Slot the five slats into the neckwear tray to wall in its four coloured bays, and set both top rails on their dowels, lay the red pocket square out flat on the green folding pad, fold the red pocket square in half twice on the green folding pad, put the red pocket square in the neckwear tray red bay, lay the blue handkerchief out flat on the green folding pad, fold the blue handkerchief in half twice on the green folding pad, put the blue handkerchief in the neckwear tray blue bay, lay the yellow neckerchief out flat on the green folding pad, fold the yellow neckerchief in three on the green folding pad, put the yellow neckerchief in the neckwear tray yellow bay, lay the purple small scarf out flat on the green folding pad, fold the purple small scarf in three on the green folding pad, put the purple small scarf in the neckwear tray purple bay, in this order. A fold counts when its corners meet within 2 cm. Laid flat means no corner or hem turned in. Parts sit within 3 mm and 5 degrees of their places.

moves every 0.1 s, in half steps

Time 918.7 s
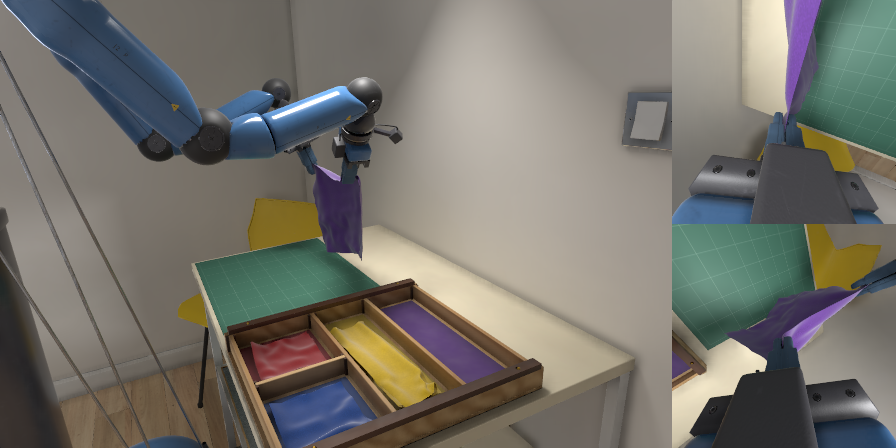C518 R501561515482583553479444580002e441522447 L480563563534593514415537463006e387532532

R491532498 L493512499501500499500
R491536498500502500500 L491516498
R489536498 L490520496501500499500
R487534496 L490518496501500496500
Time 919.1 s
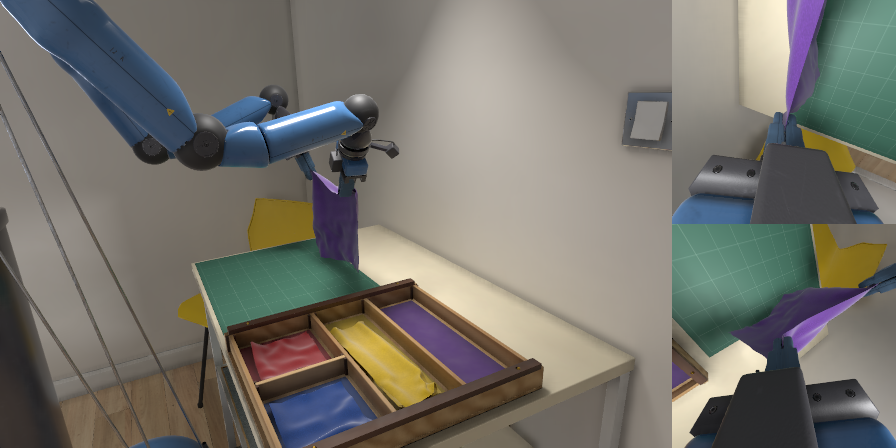C518 R499569515483583554480444580002e439524446 L478567562535592515415538463006e384533531

R487532496499502499500 L489518498501500496500
R484532497 L486518498501500496500
R483532495 L486518495503500494500
R483528495500502500500 L484520494503500494500
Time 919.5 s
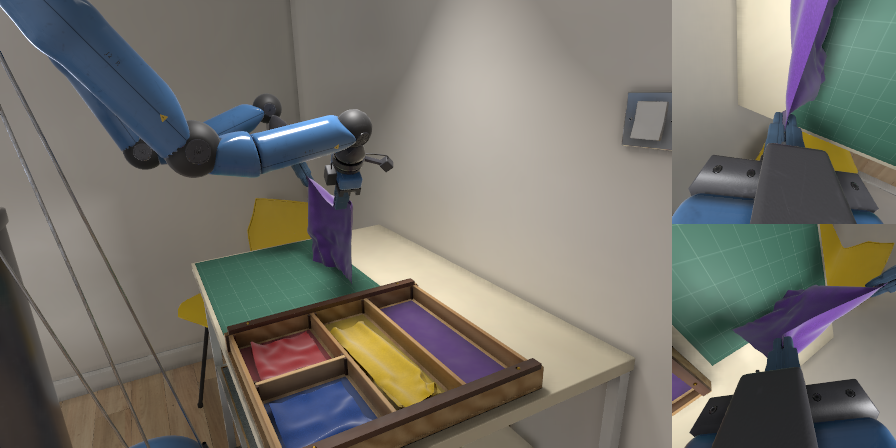C518 R496576514483583553480444581003e435527445 L475572561539591516417542464006e379536529

R481526494 L483518495503500494500
R478524491 L480518492503500494500
R476522491 L478518491503500494500
R476520491500502500500 L477520493503500494500
